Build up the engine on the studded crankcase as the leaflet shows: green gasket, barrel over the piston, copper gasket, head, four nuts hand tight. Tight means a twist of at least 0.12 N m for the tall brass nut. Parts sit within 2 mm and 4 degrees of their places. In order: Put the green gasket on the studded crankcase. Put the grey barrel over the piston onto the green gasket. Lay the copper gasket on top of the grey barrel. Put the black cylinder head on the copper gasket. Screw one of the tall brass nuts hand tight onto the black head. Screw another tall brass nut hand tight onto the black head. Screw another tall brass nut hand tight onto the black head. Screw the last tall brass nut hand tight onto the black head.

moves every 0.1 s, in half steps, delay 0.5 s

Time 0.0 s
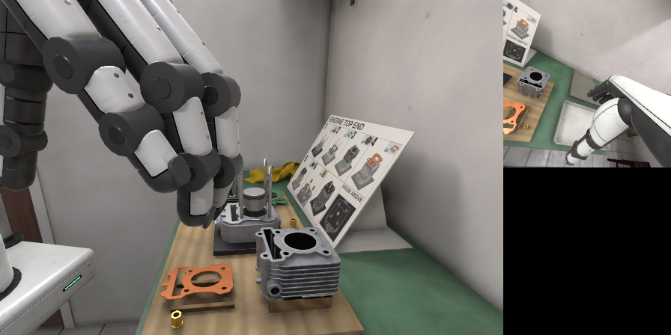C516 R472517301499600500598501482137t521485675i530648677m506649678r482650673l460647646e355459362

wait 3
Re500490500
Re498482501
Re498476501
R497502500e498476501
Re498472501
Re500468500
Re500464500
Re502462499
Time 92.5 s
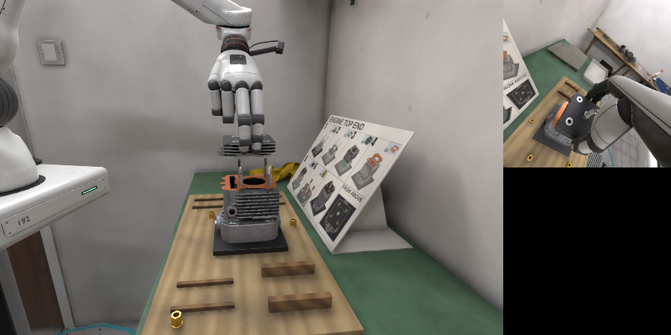C516 R496528399499600501509501400101t521506677i534628678m509627678r486561579l469559572e399425398

hold
R497498500500502500500
R497504500
R497508500
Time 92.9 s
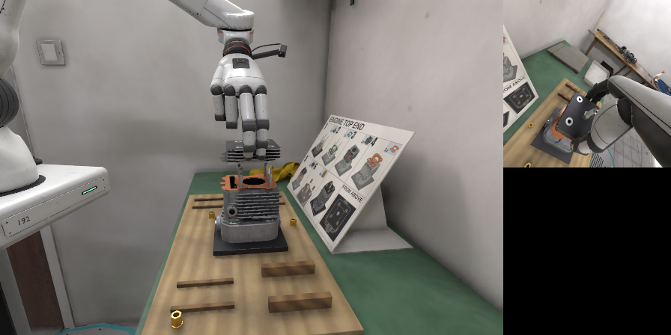C516 R498530396500600500510500400101t521506677i534628679m509627678r486561579l469559572e399425397

R496508498
R496506498500500500500
R496506498t503534498m499482498
hold
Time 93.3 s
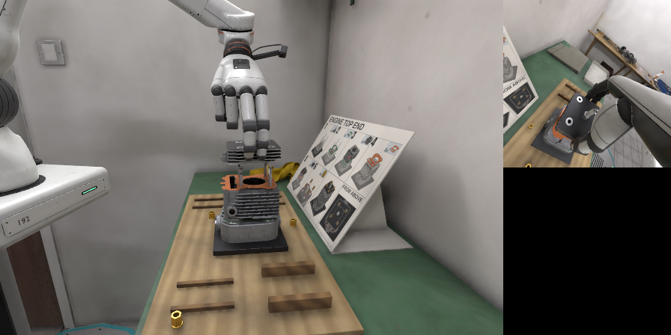C516 R498531396500600500509500400101t521506677i534628679m509627678r486561579l469559572e400425398

hold
hold
R499494498
R499500498
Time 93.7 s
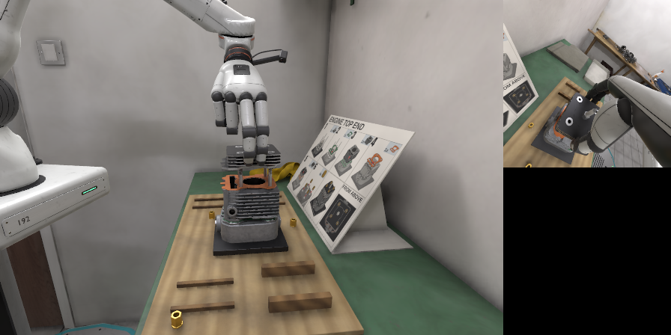C516 R498533396499600500509500400101t521506677i534628679m509627678r486561579l469559572e401426398

R499520498
R499536498
R499534498
R496520498
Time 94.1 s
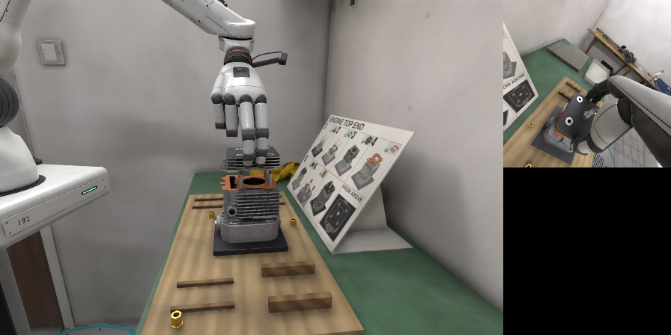C516 R498534396499600500509500400101t522506677i534628678m509627678r486561579l469559572e401426398

R496510498500500500500
R499506498
R499500498t500534498
hold
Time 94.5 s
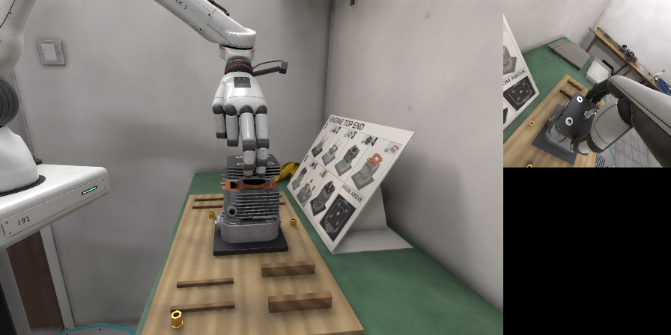C516 R498540396499600500509500400101t522506677i534628678m509627678r486561579l469559572e403427399

R496496498
hold
hold
R496500498t500519500i500491500m500490499
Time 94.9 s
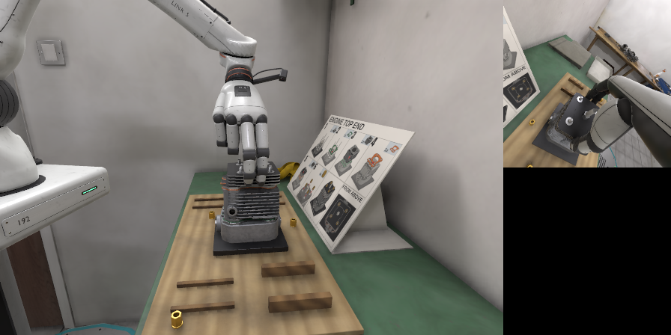C516 R498544396499600500509500400101t522506677i534628678m509627678r486561579l469559572e405428399

Rt500502500i500499500m500499500
Rt500499500i500501500m500501500
Rt500499500i500502500m500501500
Rt500499500i500502500m500502500
Rt500498500i500502500m500503500
R499498498t500491500i500508500m500511500r500499502l500499502
Rt500490500i500509500r500497509l501497508
Rt500493500r500499507l501498505
Rr500499504l502497505
Rr500497505l501498504
Rr500497505l501498504
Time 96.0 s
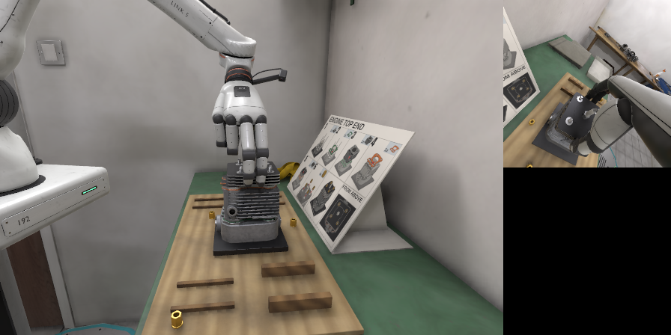C516 R498544396499600500509500400108t522502677i534631678m509631678r486561579l469559572e405428400

Rr500499506
Rr500500503l500500502
Rr500501502l500501502
R497488497
